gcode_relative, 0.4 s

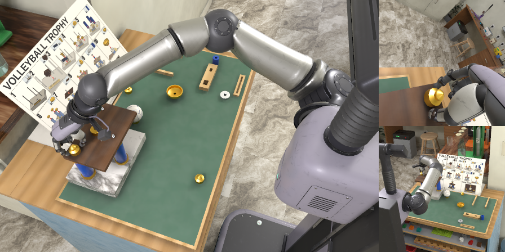R 616 91 180, 0 0 -100, 81 58 0, 15, tips 4 20 104, 20 58 106, 6 38 59, -9 35 52. Base. Camera 207 372 866, 19 -53 -83, -94 -33 -1

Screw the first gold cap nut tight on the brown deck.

G91 G1 X0.0 Y0.0 Z0.0 A0.0 B0.0 C0.0 S0.0
M100 (thumb) 8.0 13.6 -1.2
M100 (index) -5.0 -14.1 -3.6
